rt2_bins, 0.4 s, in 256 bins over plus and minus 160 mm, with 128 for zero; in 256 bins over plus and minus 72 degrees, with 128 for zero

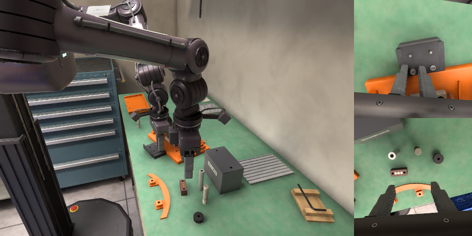R 475 -346 952, 0 0 -100, -8 -100 0, 59. L 425 -105 854, 0 0 -100, -17 98 0, 17. Base. Camera 373 -787 1329, 15 87 -46, 99 -17 0

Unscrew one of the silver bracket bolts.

0 128 128 128 128 128 128 117 128 128 128 128 128 126 254 128 128 128
